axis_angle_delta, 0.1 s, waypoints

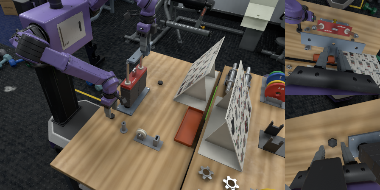R 482 -194 792, 0 0 -100, 0 100 0, 50. L 573 -14 1116, 0 0 -100, 0 100 0, 30. Base. Camera 923 -804 1631, -29 66 -69, 90 44 5

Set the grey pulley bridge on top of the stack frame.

right position: -0.1 0.0 0.1; rotation: -0.01 -1.00 -0.09 0.4
left position: -0.2 0.0 0.3; rotation: -0.18 -0.98 -0.04 0.3; gripper: 0.0
base: 0.0 0.0 0.0
